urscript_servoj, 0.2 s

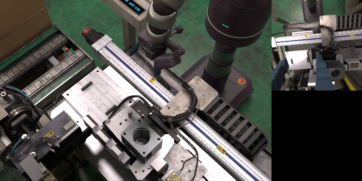R joints -7 15 3 18 -6 21 1, 608 36 311, 0 0 -100, -8 100 0, 110. Torso joints 358. Camera 1096 478 1365, -31 -36 -88, -72 69 -3
servoj([-0.1296, 0.2609, 0.0586, 0.3159, -0.0974, 0.3629, 0.0151])
rq_move(13)
set_torso([0.358])

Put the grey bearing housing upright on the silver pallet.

servoj([-0.1556, 0.2716, 0.0624, 0.3038, -0.1031, 0.3656, -0.0793])
rq_move(27)
